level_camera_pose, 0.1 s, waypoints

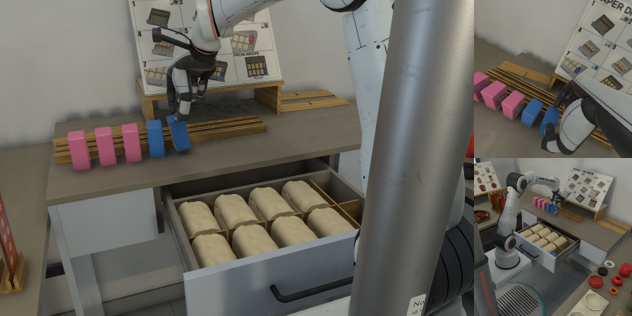R -161 356 950, -19 97 -12, -35 4 94, 26, tips 23 34 156, 23 99 158, 9 64 89, -14 61 80, -31 59 72. Base. Camera 583, -1 44 90, 100 1 0
R460589487481597488465504594026t500500500i500500500m500500500r500500500l500500500 B500500500

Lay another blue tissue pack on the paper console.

R459589487480597488466504594011t500503500i500496499l501500501
